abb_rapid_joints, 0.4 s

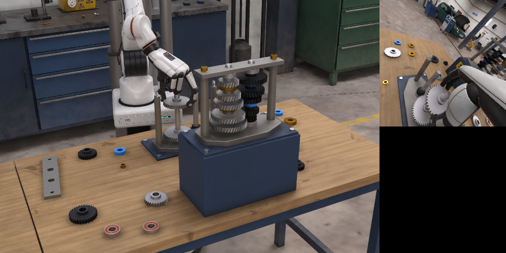R joints -1 -14 126 23 60 -92, 467 129 988, 0 0 -100, 55 83 0, 87, tips 22 13 177, 33 122 178, 9 122 178, -15 61 79, -32 60 72. Torso joints 425. Base. Camera 2159 -73 1676, -90 13 -43, 16 99 -2
MoveAbsJ [-1.0,-13.7,125.8,22.7,60.4,-92.2], vmax, fine, tool0;
g_MoveTo 87.5;
Set_thumb [21.9,12.9,177.2];
Set_index [32.9,121.6,178.4];
Set_middle [9.0,121.8,177.5];
Set_ring [-14.5,61.2,79.2];
Set_little [-31.5,59.6,72.0];
Set_torso [425.0];
Set_base [0.0,0.0,0.0];

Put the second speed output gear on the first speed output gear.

MoveAbsJ [-1.1,-13.3,126.6,23.7,59.2,-92.8], vmax, fine, tool0;
g_MoveTo 72.5;
Set_thumb [22.5,47.8,172.3];
Set_index [30.8,104.5,177.5];
Set_middle [9.3,103.7,174.4];
Set_ring [-14.7,61.5,78.7];
Set_little [-30.9,59.6,72.1];
Set_base [0.2,0.0,0.0];
